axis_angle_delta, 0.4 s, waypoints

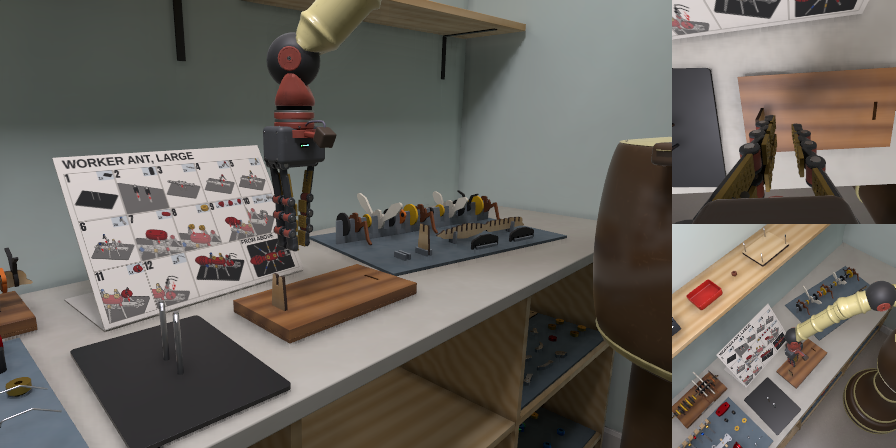R 322 620 138, 0 1 -100, 34 -94 -1, 20. Base. Camera -431 849 338, 90 -36 -23, -37 -93 0

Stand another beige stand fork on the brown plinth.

position: 4.1 -8.0 0.0; rotation: -0.24 0.13 -0.96 2.0
base: 0.0 0.0 0.0
